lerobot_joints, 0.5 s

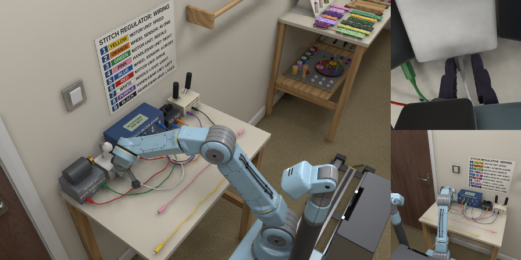R joints -17 30 5 84 -29 51 17, 650 191 880, 41 0 -91, 0 -100 0, 20. Torso joints 310. Base. Camera -134 749 1939, 44 -59 -67, -80 -59 -1
{"j1.pos": -17.3, "j2.pos": 30.0, "j3.pos": 4.9, "j4.pos": 84.5, "j5.pos": -29.2, "j6.pos": 51.3, "j7.pos": 17.0, "grip.pos": 27, "t1.pos": 310.3, "forward.pos": 0.0, "left.pos": 0.0, "turn_left.pos": 0.0}

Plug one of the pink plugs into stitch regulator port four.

{"j1.pos": -17.6, "j2.pos": 27.9, "j3.pos": 5.0, "j4.pos": 84.6, "j5.pos": -29.5, "j6.pos": 53.8, "j7.pos": 16.0, "grip.pos": 27, "t1.pos": 310.3, "forward.pos": 0.0, "left.pos": 0.1, "turn_left.pos": 0.0}
